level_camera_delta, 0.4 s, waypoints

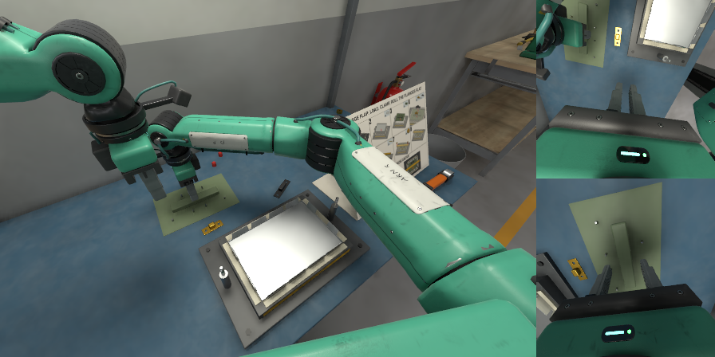R -232 484 431, 1 100 -1, -52 1 85, 54. L -199 286 256, 0 100 0, 55 0 -83, 13. Base. Head -10 45. Camera 1399, 0 71 70, 100 0 0

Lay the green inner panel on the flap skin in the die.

R504540502501500501500 L503500501 B500500500 E500500
